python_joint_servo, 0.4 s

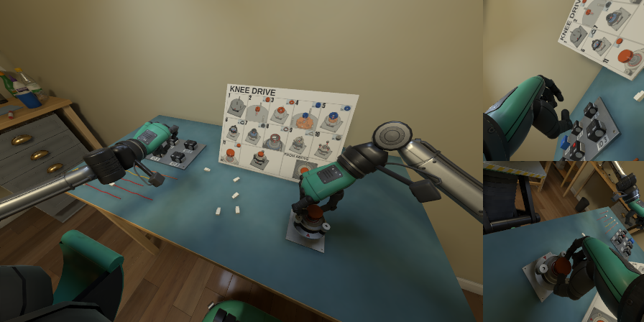R joints 63 35 -56 105 99 -90 -55, 386 -37 82, -4 -2 -100, -49 87 0, 18, tips 17 24 106, 18 68 108, 6 45 62, -10 43 56, -22 42 51. L joints 115 119 -121 135 0 -27 51, 457 435 141, 62 34 -70, -78 24 -58, 9, tips 18 -30 107, 18 -64 108, 6 -44 74, -10 -40 66, -21 -39 59. Torso joints 245. Base. Head 22 36. Camera 135 33 453, 67 30 -68, 37 -93 -5
right.servo_j([1.103, 0.610, -0.973, 1.832, 1.722, -1.578, -0.962])
right.gripper.move(0.018)
right.move_thumb(0.017, 0.024, 0.106)
right.move_index(0.018, 0.068, 0.108)
right.move_middle(0.006, 0.045, 0.062)
right.move_ring(-0.010, 0.043, 0.056)
right.move_little(-0.022, 0.042, 0.051)
left.servo_j([2.001, 2.076, -2.120, 2.357, 0.003, -0.472, 0.898])
left.gripper.move(0.009)
left.move_thumb(0.018, -0.030, 0.107)
left.move_index(0.018, -0.064, 0.108)
left.move_middle(0.006, -0.044, 0.074)
left.move_ring(-0.010, -0.040, 0.066)
left.move_little(-0.021, -0.039, 0.059)
torso.move(0.245)
base.move(0.000, 0.000, 0.000)
head.move(0.384, 0.627)

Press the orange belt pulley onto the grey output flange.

right.servo_j([1.099, 0.615, -0.971, 1.839, 1.717, -1.568, -0.947])
right.gripper.move(0.003)
right.move_thumb(0.016, 0.031, 0.104)
right.move_index(0.019, 0.059, 0.104)
right.move_middle(0.006, 0.045, 0.063)
right.move_ring(-0.010, 0.042, 0.056)
right.move_little(-0.021, 0.042, 0.051)
left.move_ring(-0.010, -0.041, 0.065)
